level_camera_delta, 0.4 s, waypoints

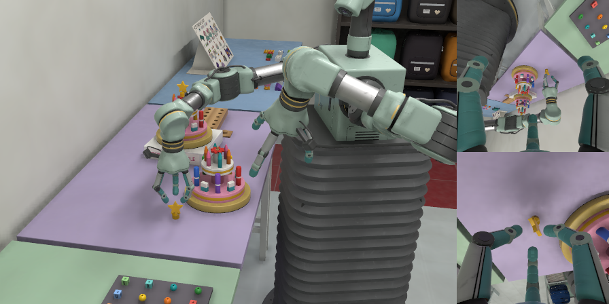R -151 752 1298, 0 100 0, 85 0 53, 40, tips 0 -28 147, 24 14 147, -24 14 147. L 103 489 1045, -20 91 38, -55 21 -81, 142, tips 0 82 147, 71 -41 147, -71 -41 147. Base. Camera 831, 0 43 90, 100 -1 0

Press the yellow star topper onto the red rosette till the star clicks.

R498517502500500500499i501500500m500500500 L500500499 B500500500
